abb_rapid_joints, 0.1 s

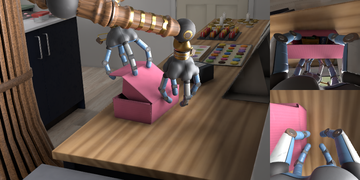R joints 14 76 -102 55 100 -70 90, 790 -1 872, -13 22 -97, 62 -75 -25, 54, tips 0 -37 179, 37 0 178, 0 36 178, -37 0 179. L joints 29 89 -111 121 60 -73 47, 582 20 960, 28 -3 -96, -58 79 -19, 128, tips 0 74 179, 74 0 179, 0 -74 179, -74 0 179. Torso joints 415. Base. Camera 1202 -1338 1411, -38 86 -34, 92 39 -5
T_ROB_R: MoveAbsJ [13.7,76.2,-101.9,55.4,100.1,-69.8,89.6], vmax, fine, tool0;
T_ROB_R: g_MoveTo 53.5;
T_ROB_R: Set_thumb [0.0,-36.9,179.0];
T_ROB_R: Set_index [36.6,0.2,178.5];
T_ROB_R: Set_middle [-0.2,36.2,178.5];
T_ROB_R: Set_ring [-37.0,0.1,179.1];
T_ROB_L: MoveAbsJ [28.8,88.7,-111.5,121.4,60.1,-72.7,47.4], vmax, fine, tool0;
T_ROB_L: g_MoveTo 128.4;
T_ROB_L: Set_thumb [0.0,73.9,179.0];
T_ROB_L: Set_index [74.2,0.3,178.7];
T_ROB_L: Set_middle [-0.3,-74.1,179.2];
T_ROB_L: Set_ring [-73.9,-0.2,179.1];
Set_torso [414.7];
Set_base [0.0,0.0,0.0];

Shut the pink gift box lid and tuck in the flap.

T_ROB_R: MoveAbsJ [13.6,76.0,-101.9,55.1,100.1,-69.7,89.4], vmax, fine, tool0;
T_ROB_R: g_MoveTo 53.9;
T_ROB_R: Set_thumb [0.0,-36.2,178.6];
T_ROB_R: Set_index [36.9,0.2,178.6];
T_ROB_R: Set_middle [-0.2,36.6,178.6];
T_ROB_R: Set_ring [-37.2,0.2,179.1];
T_ROB_L: MoveAbsJ [28.5,88.1,-113.4,122.4,54.4,-72.5,50.5], vmax, fine, tool0;
T_ROB_L: g_MoveTo 128.5;
T_ROB_L: Set_thumb [0.0,74.2,178.3];
T_ROB_L: Set_index [74.0,0.4,179.0];
T_ROB_L: Set_middle [-0.1,-74.0,179.2];
T_ROB_L: Set_ring [-73.7,-0.2,179.2];
Set_torso [417.5];
Set_base [-0.2,0.0,0.0];
